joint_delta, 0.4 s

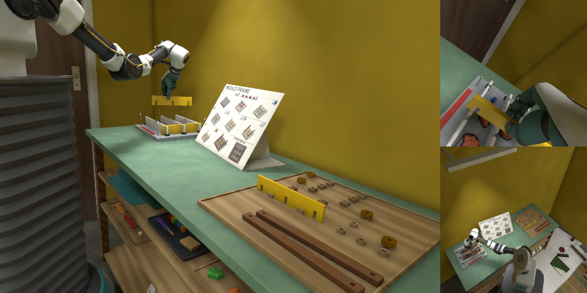R joints 51 11 62 37 -89 -49, 641 -230 966, -1 0 -100, 66 76 0, 2, tips 15 38 124, 24 55 125, 6 56 126, -10 43 56, -21 39 56. Torso joints 395. Base. Camera -679 -879 1126, 93 26 -27, 28 -96 5

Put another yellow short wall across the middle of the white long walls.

R494491416499575444498t503525489i497487495m499487494r500499500l500501500 B500500500
